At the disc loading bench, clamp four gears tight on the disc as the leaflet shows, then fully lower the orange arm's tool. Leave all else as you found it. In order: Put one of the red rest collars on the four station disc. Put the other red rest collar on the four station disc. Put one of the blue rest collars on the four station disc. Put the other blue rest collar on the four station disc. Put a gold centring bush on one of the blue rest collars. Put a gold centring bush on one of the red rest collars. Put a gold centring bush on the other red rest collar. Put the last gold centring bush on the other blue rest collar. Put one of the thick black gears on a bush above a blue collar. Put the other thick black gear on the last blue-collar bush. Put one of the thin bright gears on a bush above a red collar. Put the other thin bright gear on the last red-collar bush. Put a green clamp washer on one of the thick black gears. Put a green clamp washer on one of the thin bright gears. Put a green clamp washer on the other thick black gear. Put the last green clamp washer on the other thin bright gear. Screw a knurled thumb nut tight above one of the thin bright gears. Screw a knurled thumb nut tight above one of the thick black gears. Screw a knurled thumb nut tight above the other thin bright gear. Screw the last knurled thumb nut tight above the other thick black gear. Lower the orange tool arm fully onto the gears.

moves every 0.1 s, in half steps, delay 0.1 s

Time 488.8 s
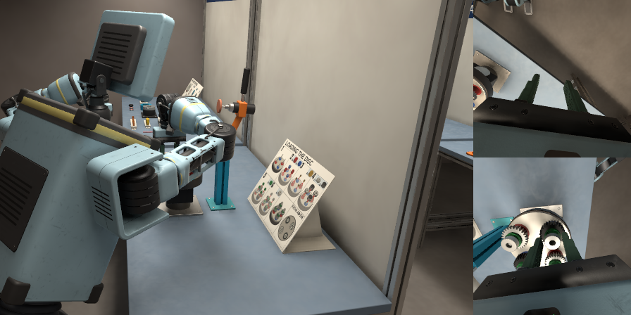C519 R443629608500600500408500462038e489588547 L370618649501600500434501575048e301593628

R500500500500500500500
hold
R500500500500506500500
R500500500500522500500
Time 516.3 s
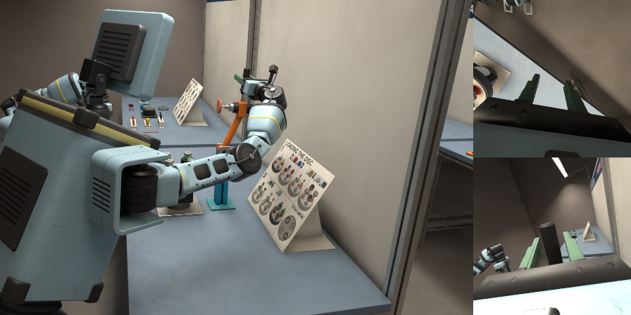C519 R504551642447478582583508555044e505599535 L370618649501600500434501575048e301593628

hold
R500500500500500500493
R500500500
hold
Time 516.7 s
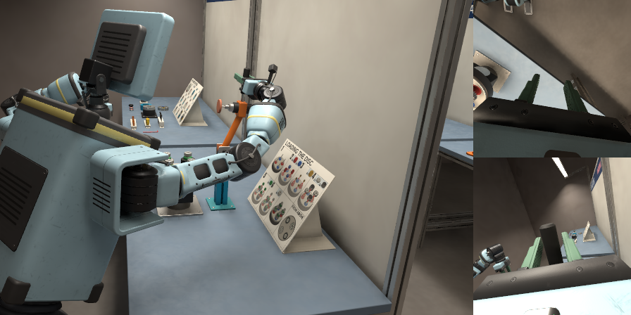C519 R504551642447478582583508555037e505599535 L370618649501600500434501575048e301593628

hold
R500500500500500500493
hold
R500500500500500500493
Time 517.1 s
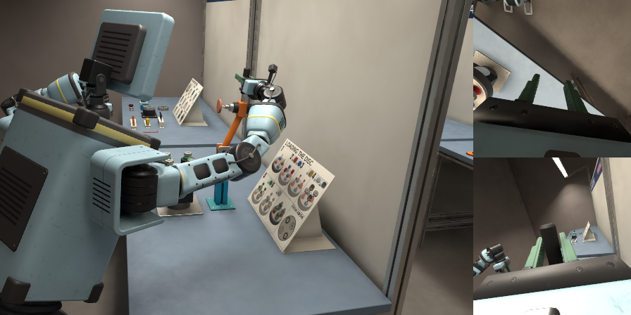C519 R504551642447478582583508555030e505599535 L370618649501600500434501575048e301593628

hold
R498500499500500500493
hold
hold
R498500499500500500504
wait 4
R496500499
R491498496501500498500
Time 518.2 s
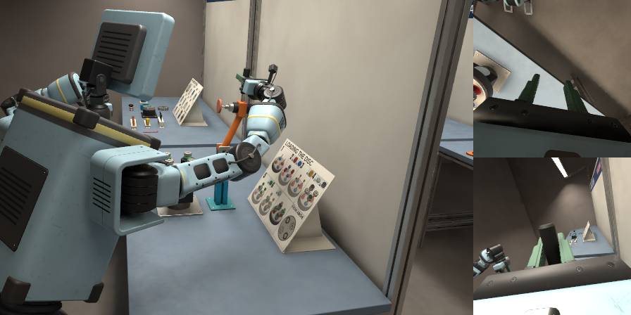C519 R504551643448478582583508555024e505599535 L370619649501600500434501575048e301593628

R486498495501500496500
R485496495503500493500
R482496494503498493500
R482496494503498493500
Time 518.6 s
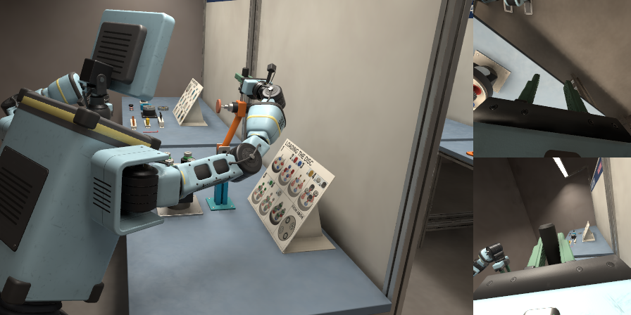C519 R503551642447479582583506555024e505599534 L370619649501600500434501575048e301593628

R482496494503498493500
R480496494503498493500
R480496492503498493500
R480496492503498493500
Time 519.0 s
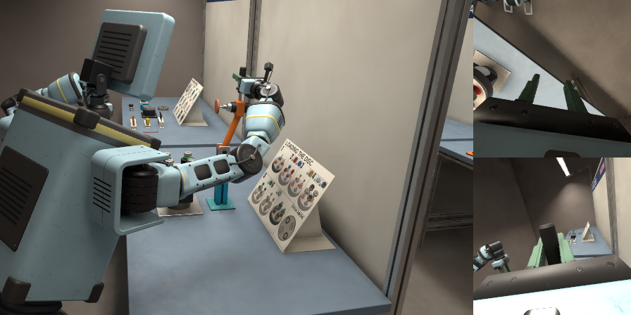C519 R500550642447480582583503555024e506600534 L370619649501600500434501575048e301593628

R480496494503498493500
R482496494503498493500
R480496494503498493500
R480496494503498493500
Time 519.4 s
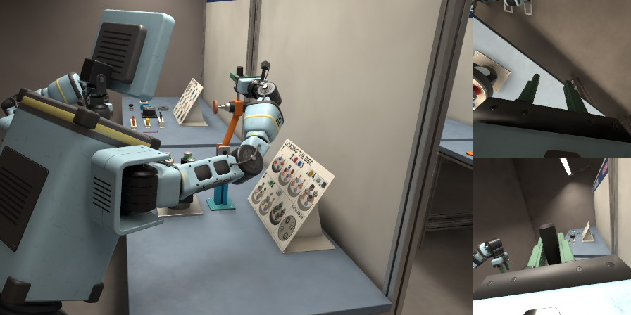C519 R498550641446481582583499555024e506600533 L370619649501600500434501575048e301593628

R480496494503498493500
R480496494503498493500
R480496494503498493500
R480496494503498493500
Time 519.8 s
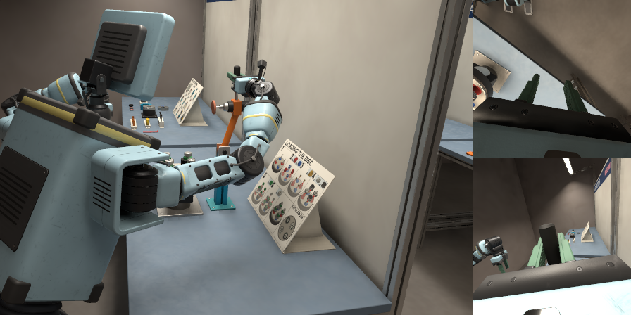C519 R496550640445482582583496555024e507601533 L370619649501600500434501575048e301593628

R480496494503498493500
R480498494503498493500
R480498494503498493500
R482498494503498493500
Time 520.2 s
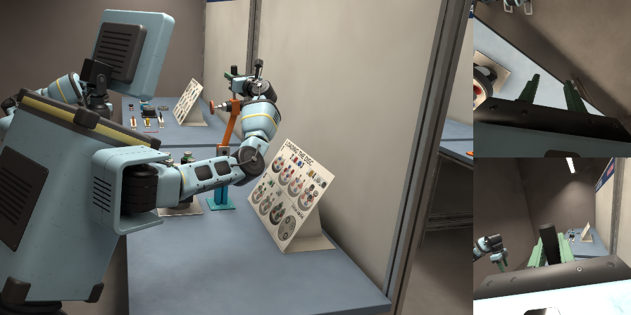C519 R493549640445483582583492555024e507601532 L370619649501600500434501575048e301593628

R482498494503498493500
R482498494503498493500
R482498494503498493500
R482498494503498493500
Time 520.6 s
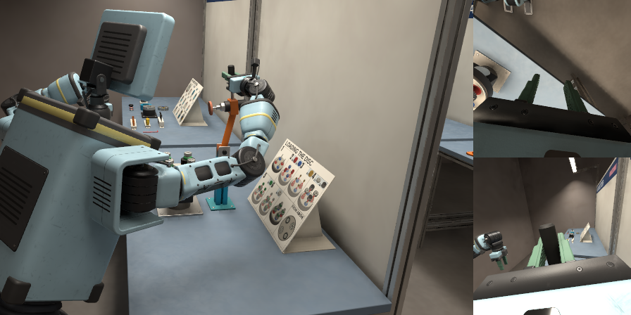C519 R491549639444484581583489555024e508601532 L370619649501600500434501575048e301593628

R482498494503498493500
R482498494503498493500
R482498494503498493500
R482498494503498493500
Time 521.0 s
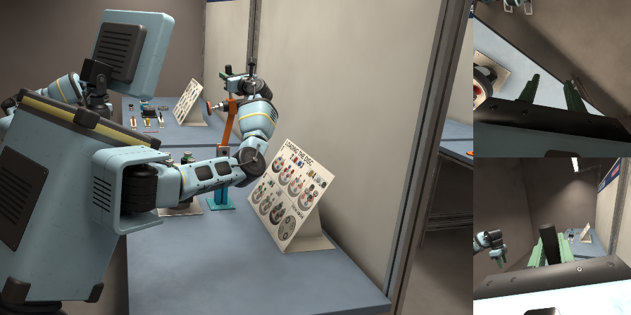C519 R488549638444485581583486555024e508601531 L370619649501600500434501575048e301593628

hold
hold
R493498496
R488498494501498496500
R484498493503498493500
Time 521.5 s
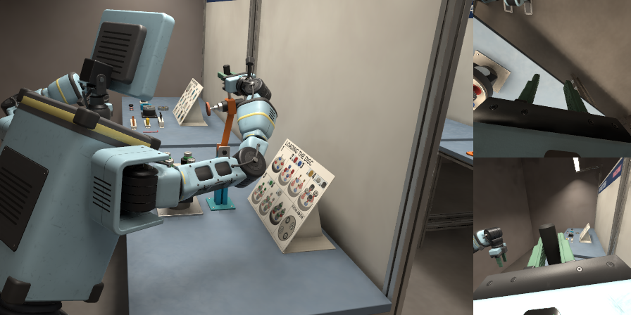C519 R487549638443486581582484555024e508601531 L370619649501600500434501575048e301593628

R477498491502498491500
R471498490504498489500
R466500487505498486500
R461500484505498485500
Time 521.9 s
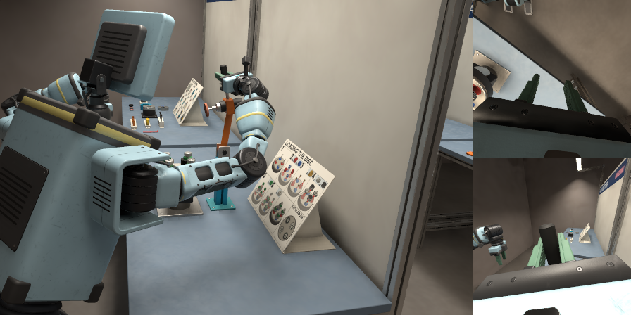C519 R484550637443487581582480554024e509602530 L370619650501600500434501575048e301593628

R455504484506498482500
R451506483506498480500
R449510483505498478500
R451512483505498478500
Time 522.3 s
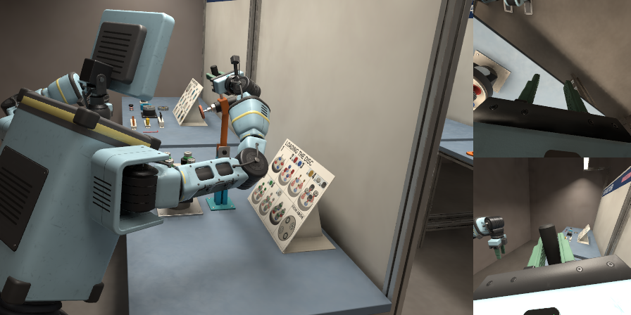C519 R476551635442491581579469554024e510602529 L370619650501600500434501575048e301593628

R451514483505498478500
R451516483505498478500
R451516483507498478500
R453518482505498478500
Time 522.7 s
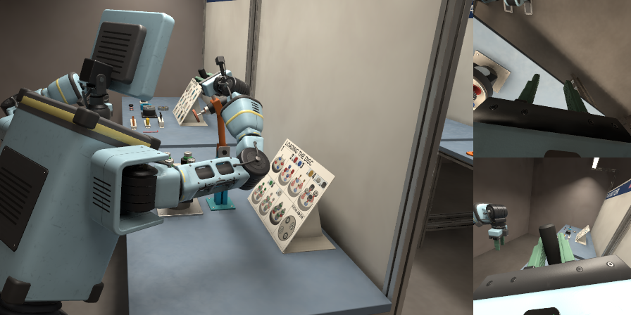C519 R466553632441497581573456552024e511601527 L370619649501600500434501575048e301593628

R455518482505498478500
R453520482505498478500
R455522482507498478500
R457522481507498478500
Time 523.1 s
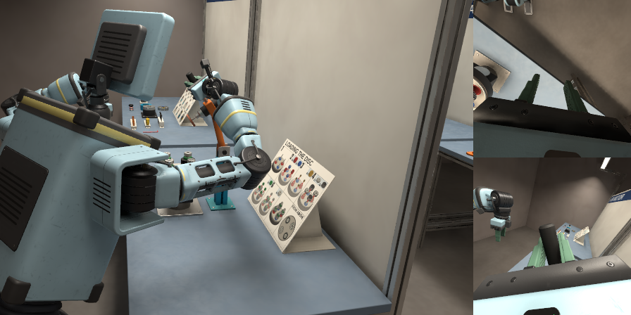C519 R456558630441502580566444550024e512600526 L370619650501600500434501575048e301593628

R459524481505498478500e506486490
R461526480505498478500
R461528480507498478500
R461530482507498478500
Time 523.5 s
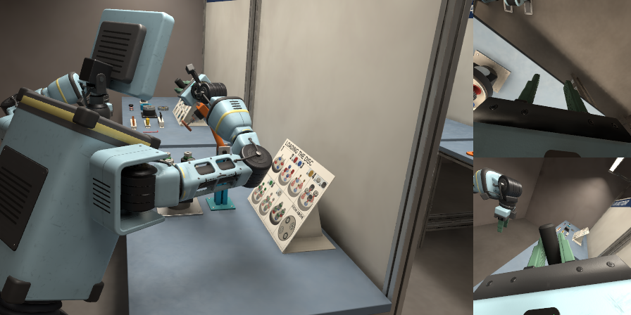C519 R448563627441508580557434548024e513598525 L370619650501600500434501575048e301592628

R463530484507498478500
R463532484505498478500
R465534483505498478500
R467536483507498478500
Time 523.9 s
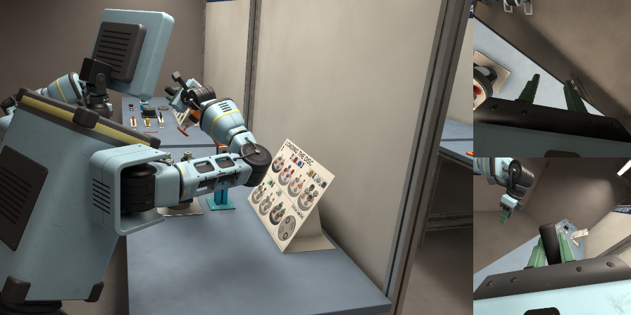C519 R440570625442513581547425546024e513597525 L370619650501600500434501575048e301592628

R470536485507500478500
R472536486507500478500
R472538486505498478500
R472540486505498478500
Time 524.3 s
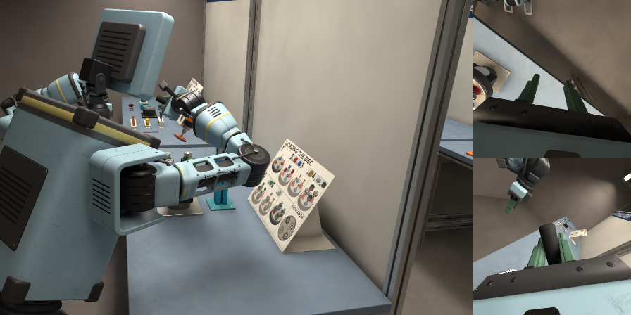C519 R434578624445517582536417542024e512598526 L369619650501600500434501575048e301592628

R476538487506498480500
R481534488504498483500e499500502
R485530489505500485500
R489524488503500487500
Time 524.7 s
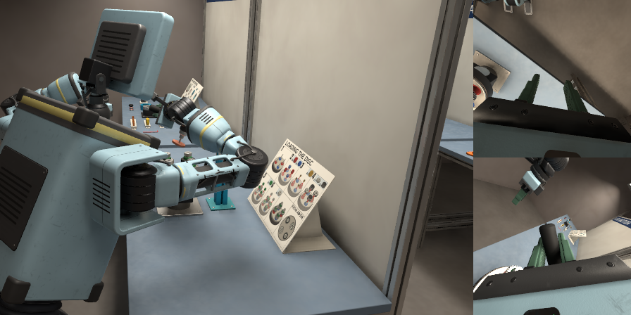C519 R428586622447522582525412540024e511600528 L369619650501600500434501575048e301593628

R491518490502498491500
R494512491503498493500
R496506493
hold
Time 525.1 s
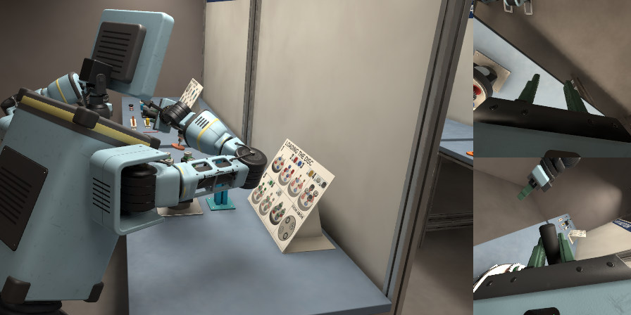C519 R426590622448524582519410538024e510601528 L369619650501600500434501575048e301593628

hold
hold
R501502494501500498500
R498506492501500496500
R496510493503498493500
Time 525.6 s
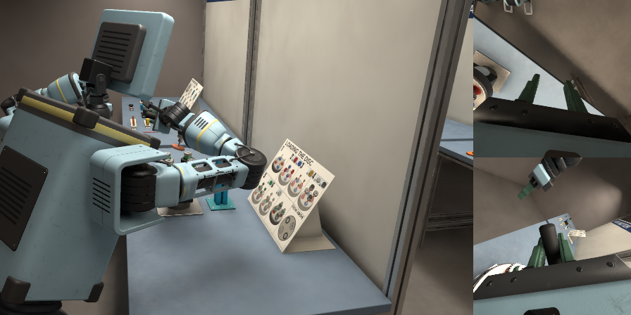C519 R426591622449524583519409538024e510601529 L369619650501600500434501575048e301593628

R496512493503498493500
R497512495503500493500
R497512495503500493500
R497510495
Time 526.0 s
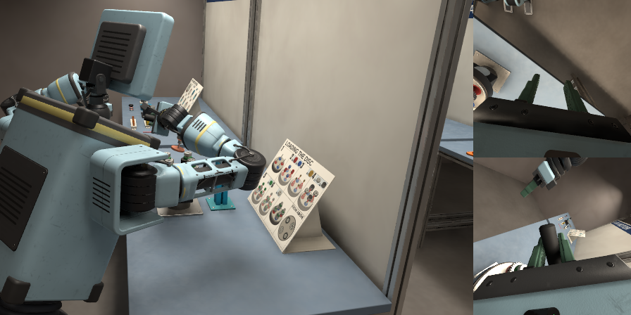C519 R425593621450525583515408537024e510602529 L369619649501600500434501575048e301593628

R497510497501498494500
R495512497503498493500
R495512497503500493500
R495510497503500493500
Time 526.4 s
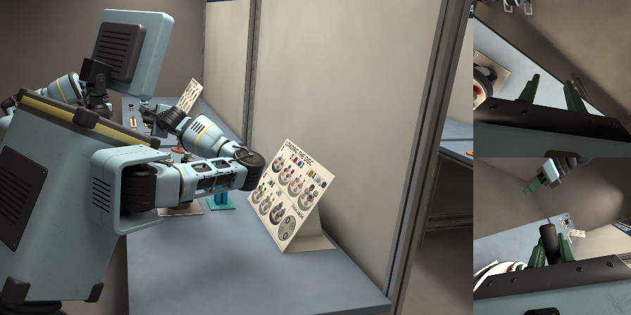C519 R424596621450526583512408536024e509603530 L370618649501600500434501575048e301593628

R495510497503498493500
R495510497
R497510497503498493500
R495510497503500493500
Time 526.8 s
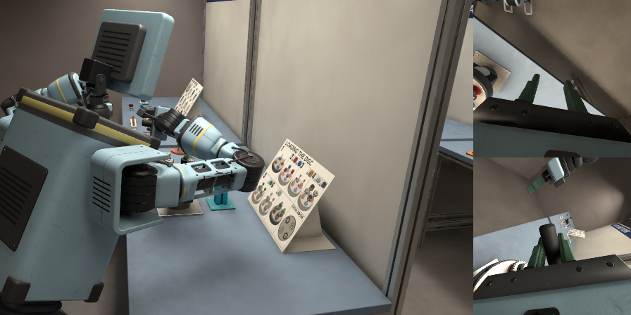C519 R423598621451527583509407535024e509604530 L370619649501600500434501575048e301593628

R495512497503500493500
R495512497503498493500
R495512497501498494500
R497510497501498494500e502494500
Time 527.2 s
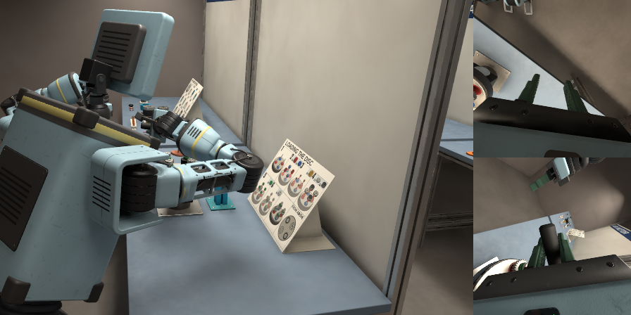C519 R422600621452528583506406534024e509605530 L370619649501600500434501575048e301593628

R497510495503500493500
R497510497503500493500
R497510497
R497510497501498494500
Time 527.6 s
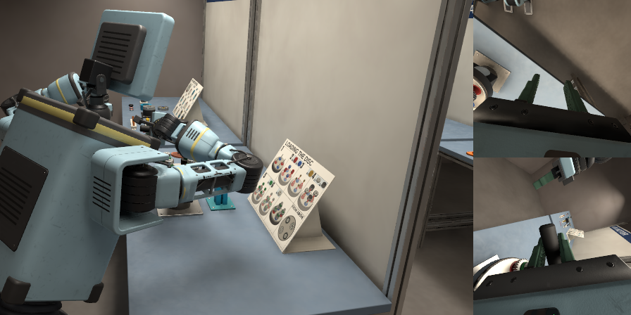C519 R422602620453528584503406533024e508605531 L370619649501600500434501575048e301593628

R497512497503498493500
R497512497503500493500
R499512496503500493500
R499508496
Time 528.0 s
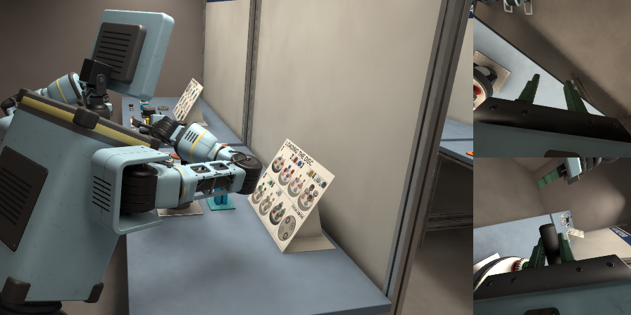C519 R421605620454529584500405533024e508606531 L370619649501600500434501575048e301593628

R499504496501498496500
R499504496
R500504498501500496500
R500504498
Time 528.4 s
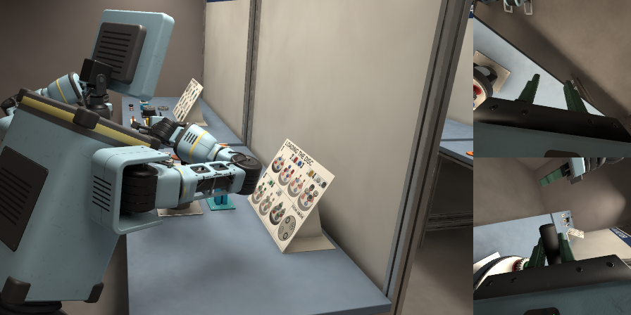C519 R421607620454530584498405532024e508607531 L370619649501600500434501575048e301593628

R501504498
R501504498501500496500
R501504498
R499504496
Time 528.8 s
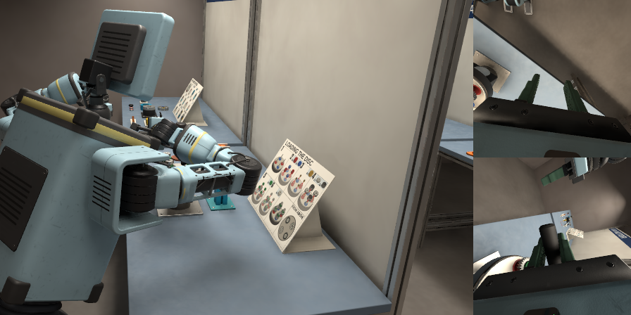C519 R421607620455530584497405532024e508607531 L369619649501600500434501575048e301593628

R499504496501498496500
R499504496
R500504498501500496500
R500506498
